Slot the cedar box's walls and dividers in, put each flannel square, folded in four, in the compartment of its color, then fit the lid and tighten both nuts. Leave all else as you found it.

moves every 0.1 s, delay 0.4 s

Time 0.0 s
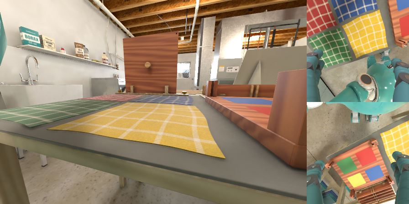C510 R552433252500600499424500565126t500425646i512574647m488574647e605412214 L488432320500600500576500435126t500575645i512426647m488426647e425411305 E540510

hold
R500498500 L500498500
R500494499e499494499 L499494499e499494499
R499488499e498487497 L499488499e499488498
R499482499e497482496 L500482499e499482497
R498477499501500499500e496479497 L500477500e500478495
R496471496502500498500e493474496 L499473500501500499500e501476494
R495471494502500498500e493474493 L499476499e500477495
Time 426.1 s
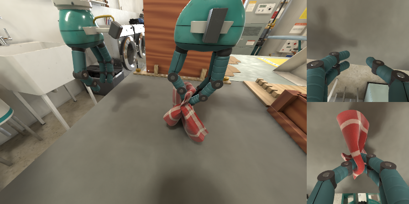C538 R520526296500600501597501474000t500492646i512506647m488508648e592478276 L465531314500600499483499401031t500525646i512477646m488476647e399449286 E505538

R512482501500510500500
R512483500500510500500e510483496
R511484500500509500500e511478496
R510486501500508500500e509482496
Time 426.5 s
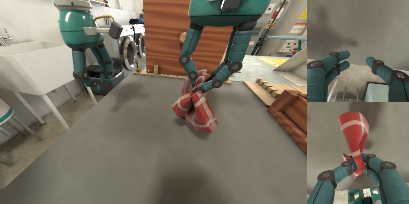C538 R525519296500600500592500460000t500492646i512506647m488508648e597471275 L465531314500600499483499401031t500525646i512477646m488476647e399449286 E505538

R508490501499506499500
R505492500499504500500
R503496500500502500500
hold
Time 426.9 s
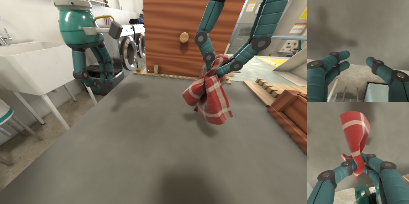C538 R530511296500600501585501447000t500492646i512506647m488507648e601464273 L465531314500600499483499401031t500525646i512477646m488476647e399449286 E505538

hold
hold
hold
B494500499
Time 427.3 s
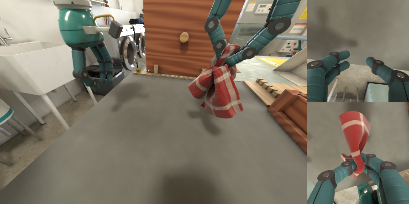C538 R532509297500600500582500443000t500492646i512506647m488507648e602462272 L465530314500600500483500401031t500525646i512477646m488476647e399449286 E505538

B481500496
B470499494
B468499493
B478499495
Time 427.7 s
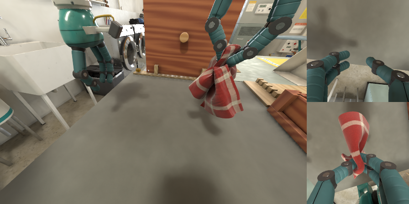C538 R532509296500600500582500443000t500492646i512506647m488507648e602462271 L465531314500600499483499401031t500525646i512477646m488476647e399449285 E505538

hold
hold
hold
hold
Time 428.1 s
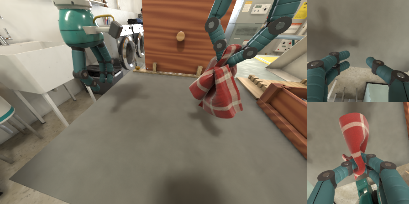C539 R531510290500600501582500443000t500492646i512506647m488507648e601464266 L463532307500600500483500401031t500525646i512477646m488476647e398451279 E505538

hold
hold
hold
hold
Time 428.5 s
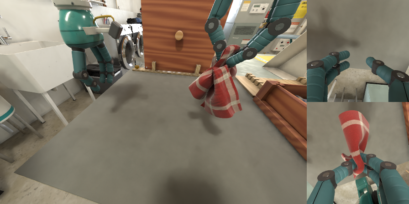C537 R532511299500600500583500444000t500492646i512506647m488507648e603464275 L465533316500600499484499401031t500525646i512477646m488476647e400451287 E505538

hold
hold
hold
E492499
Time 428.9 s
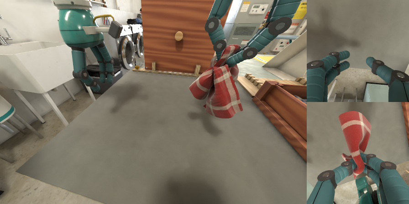C537 R532511299500600500583500444000t500492646i512506647m488507648e603464275 L465533317500600499484499401031t500525646i512477646m488476647e400451287 E505538

E468495
E436489
E407484
E393481
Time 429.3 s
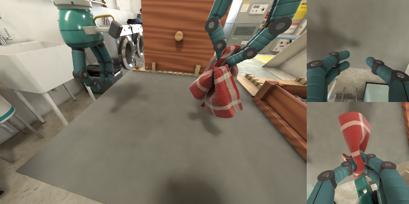C537 R532511299500600500583500444000t500492646i512506647m488507648e603464275 L465533316500600500484500401031t500525646i512477646m488476647e400451287 E505538

E399482
E424487
hold
hold
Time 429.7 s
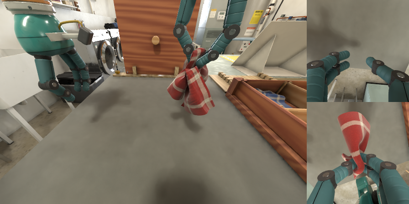C536 R520509300500600500591500458000t500492646i512506647m488508648e594462288 L451531306500600500500500400031t500525646i512477646m488476647e391449267 E489535

hold
hold
hold
hold
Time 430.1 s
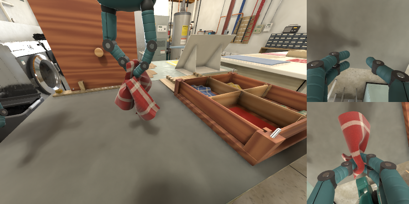C532 R490513303500600500600500496000t500492646i512506647m488508648e562467320 L423535282500600500538499407031t500525646i512477646m488476647e383453223 E471532

hold
R502501500500504500500
R505501501500509500500
R508501502500513500500
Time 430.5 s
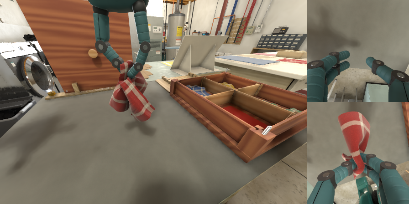C532 R487513302500600500600500499000t500492646i512506647m488508648e559467322 L421535279500600500541499409031t500525646i512477646m488476647e384453218 E470532

R510501502500516500500
R510502502500518500500
R510502501500518500500
R510502501500518500500
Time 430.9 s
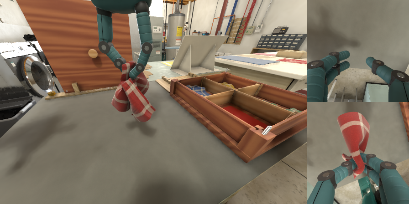C532 R489513303500600500599500487000t500492646i512506647m488507648e561467322 L421535279500600500541499409031t500525646i512477646m488476647e384453218 E470532

R510502501500518500500
R511502501500518500500
R511502501500518500500
R510502501500518499500
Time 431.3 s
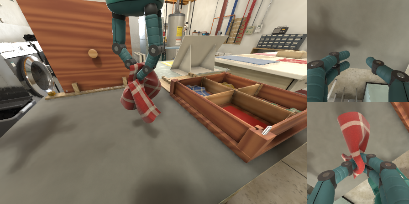C532 R494514303500600500592500461000t500492646i512506647m488507648e566467322 L421535279500600500541499409031t500525646i512477646m488476647e384453218 E470532

R510502502500517499500
R510502502500517500500
R510502502500518500500
R511502501500518500500
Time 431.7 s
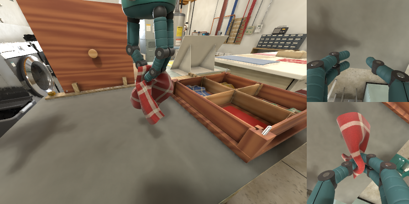C532 R498515304500600500578500437000t500493646i512506647m488507648e571466321 L421535279500600500541499409031t500525646i512477646m488476647e384453218 E470532

R511501501500518500500
R510501501500517500500
R509502502500518500500
R509502502500518500500
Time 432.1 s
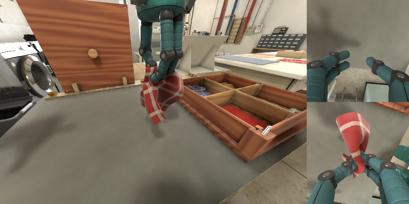C532 R503516304500600500558500419000t500493646i512506647m488507648e576466320 L421535279500600500541499409031t500525646i512477646m488476647e384453218 E470532

R510502501500518500500
R511503500500517500500
R511503500500517500500
R510503500500518500500
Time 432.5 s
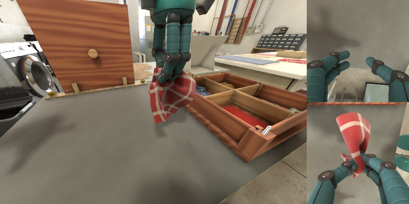C532 R507517305500600500534500406000t500493646i512506647m488507648e581466319 L421535279500600500541499409031t500525646i512477646m488476647e384453218 E470532

R510504500500518500500
R511505500500518500500
R511505500500518499500
R511504500499517499500e511495496
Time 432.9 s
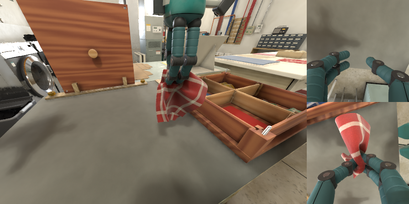C532 R512518305500600500508500400000t500493646i512506647m488507648e586465317 L421535279500600500541499409031t500525646i512477646m488476647e383453218 E470532

R511504500499517500500
R510504500500518500500
R510504500500518500500 L500500500
R510504500500518500500
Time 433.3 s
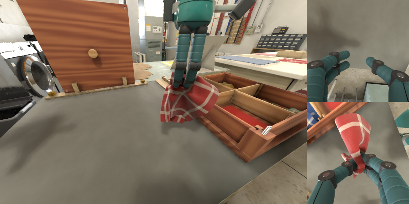C532 R517520305501600500481500402000t500493646i512506647m488507648e591464316 L421535279500600500541499409031t500525646i512477646m488476647e383453219 E470532

R510504500500518500500
R510504500500518500500
R510505500500518500500
R510505500500517500500
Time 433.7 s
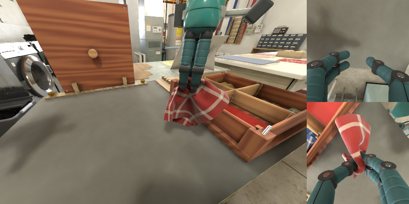C532 R521522305501600499454500411000t500493646i512506647m488507648e596463313 L421535279500600500541500409031t500525646i512477646m488476647e383453218 E470532

R510504500500517500500
R510503500500516500500
R508503500500514500500
R506502500500511500500
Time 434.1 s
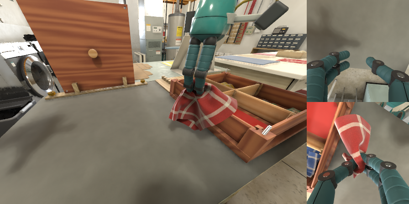C532 R526524305500600499432500427000t500493646i512506647m488507648e600463311 L421535279500600500541499409031t500525646i512477646m488476647e383453218 E470532

R505502500500507500500
R502501500500503500500
hold
hold
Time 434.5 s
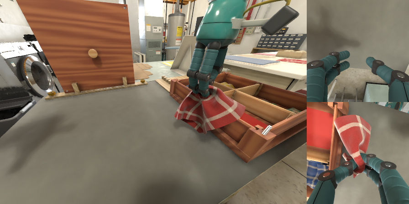C532 R530525305500600499418500443000t500493646i512506647m488507648e604462308 L421535279500600500541499409031t500525646i512477646m488476647e383453218 E470532

hold
hold
R503501501500501500500
R507503503500502500500
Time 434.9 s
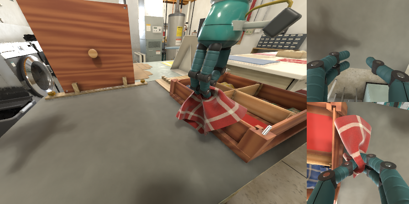C532 R530526305500600499416500445000t500493646i512506647m488507648e605461308 L421535279500600500541499409031t500525646i512477646m488476647e383453219 E470532

R511505504500503500500
R513507505500503500500
R514507505500503500500
R514506505500503500500
R513506505
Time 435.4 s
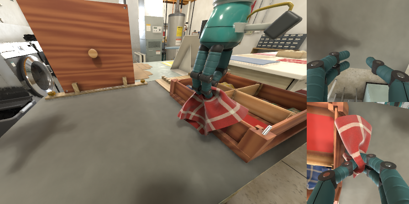C532 R533527306500600499415500447000t500493646i512506647m488507648e607461306 L421535279500600500541499409031t500525646i512477646m488476647e383453218 E470532

R514506505500501500500
R514506505500501500500
R515506505
R514505506
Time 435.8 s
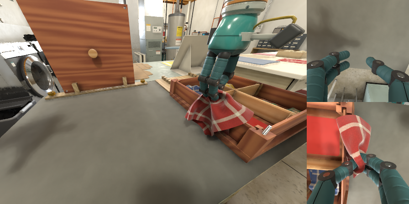C532 R539530308500600499413500451000t500493646i512506647m488507648e612458301 L421535279500600500541500409031t500525646i512477646m488476647e383453218 E470532

R515504506
R515503505
R515503505
R516503506
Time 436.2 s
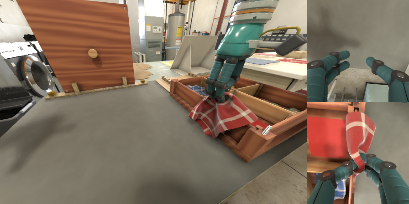C532 R545532310500600499413500451000t500493646i512506647m488507648e617455297 L421535279500600500541499409031t500525646i512477646m488476647e383453218 E470532

R515503506
R514502505
R512501505
R509501504
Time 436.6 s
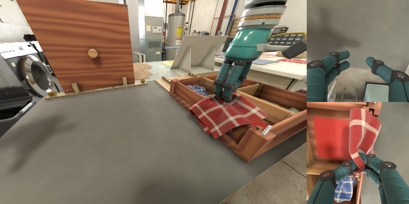C532 R552534312500600499413499451000t500493646i512506647m488507648e620451292 L421535279500600500541499409031t500525646i512477646m488476647e383453218 E470532

R507501503
hold
R501500500
R500500500
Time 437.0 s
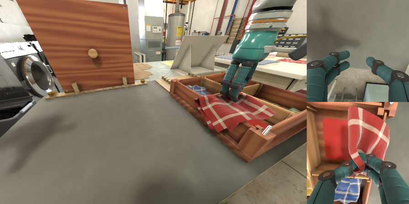C532 R557534314500600499413500451000t500493646i512506647m488507648e622448289 L421535279500600500541499409031t500525646i512477646m488476647e383453218 E470532

hold
hold
hold
R501500501500499500500
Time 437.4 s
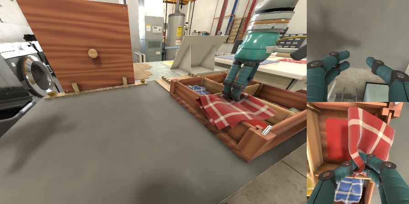C532 R558534315500600499413500451000t500493646i512506647m488507648e622448288 L421535279500600500541499409031t500525646i512477646m488476647e383453219 E470532

R504501501500497500500
R506502502500496500500
R506502502500496500500
R506501502500496500500
